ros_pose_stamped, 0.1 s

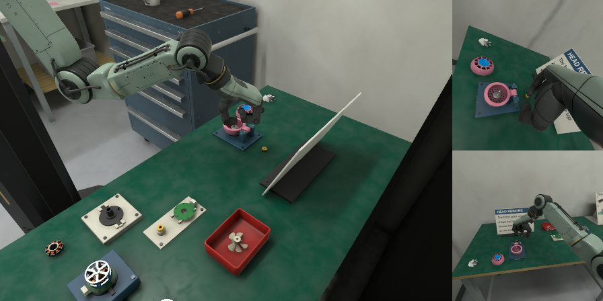R 669 4 89, -1 0 -100, 94 35 -1, 8, tips 22 37 129, 24 76 131, 8 52 89, -13 48 79. Base. Camera 711 -661 569, -9 75 -66, 99 13 1
pose: {position: {x: 0.6686, y: 0.0042, z: 0.0891}, orientation: {x: -0.570, y: -0.822, z: 0.004, w: 0.002}}
gripper: {position: 0.0077}
thumb: {thumb_x: 0.0225, thumb_y: 0.0372, thumb_z: 0.1290}
index: {index_x: 0.0237, index_y: 0.0759, index_z: 0.1306}
middle: {middle_x: 0.0081, middle_y: 0.0520, middle_z: 0.0890}
ring: {ring_x: -0.0132, ring_y: 0.0483, ring_z: 0.0793}
base: {forward: 0.0000, left: 0.0000, turn_left: 0.000}

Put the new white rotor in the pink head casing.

pose: {position: {x: 0.6832, y: 0.0533, z: 0.0890}, orientation: {x: -0.574, y: -0.819, z: -0.002, w: -0.001}}
gripper: {position: 0.0076}
thumb: {thumb_x: 0.0224, thumb_y: 0.0372, thumb_z: 0.1291}
index: {index_x: 0.0237, index_y: 0.0761, index_z: 0.1305}
middle: {middle_x: 0.0080, middle_y: 0.0522, middle_z: 0.0888}
ring: {ring_x: -0.0132, ring_y: 0.0490, ring_z: 0.0791}
